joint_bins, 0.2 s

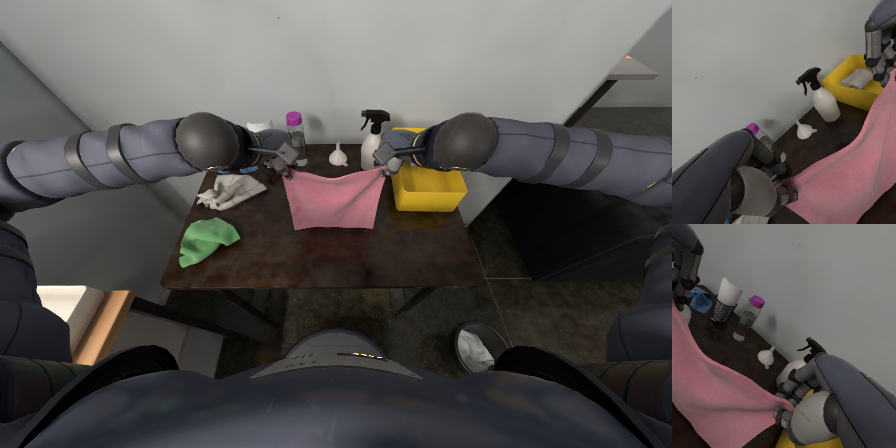R joints 89 51 -88 130 48 -69 73, 496 -106 935, 15 12 -98, 95 25 17, 0, tips 15 44 122, 22 58 125, 4 55 124, -12 52 122, -28 54 110. L joints 86 51 -84 130 47 -71 72, 495 106 935, 15 -12 -98, -95 24 -18, 0, tips 15 -38 126, 21 -53 126, 3 -51 127, -13 -47 122, -27 -49 109. Torso joints 602. Base. Head 0 57. Camera 119 0 1300, 54 0 -84, 0 -100 0

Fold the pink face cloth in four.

128 126 118 120 121 138 129 0 128 128 128 128 128 128 128 128 128 128 128 128 128 128 128 122 127 125 120 120 136 126 0 128 128 128 128 128 128 128 128 128 128 128 128 128 128 128 126 128 128 128 128 128
